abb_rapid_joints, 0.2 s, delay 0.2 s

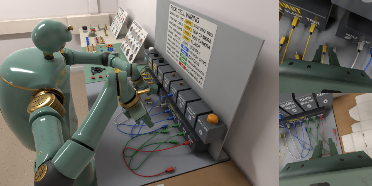R joints 118 84 -73 126 128 -114 79, 455 -379 257, 50 0 -87, 0 -100 0, 22. L joints 85 17 -76 96 83 -117 118, 599 53 61, 49 6 -87, 13 -99 0, 22. Torso joints 227. Camera 281 -844 742, 23 78 -58, 96 -29 0
T_ROB_R: MoveAbsJ [118.3,84.2,-73.0,126.5,127.7,-113.7,79.4], vmax, fine, tool0;
T_ROB_R: g_MoveTo 21.7;
T_ROB_L: MoveAbsJ [85.4,17.2,-75.6,95.8,83.4,-117.0,117.5], vmax, fine, tool0;
T_ROB_L: g_MoveTo 21.7;
Set_torso [227.4];

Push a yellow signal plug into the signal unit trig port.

T_ROB_R: MoveAbsJ [118.3,84.2,-73.0,126.4,127.7,-113.6,79.4], vmax, fine, tool0;
T_ROB_L: MoveAbsJ [84.6,17.0,-76.0,95.2,82.3,-116.3,117.8], vmax, fine, tool0;
T_ROB_L: g_MoveTo 28.7;
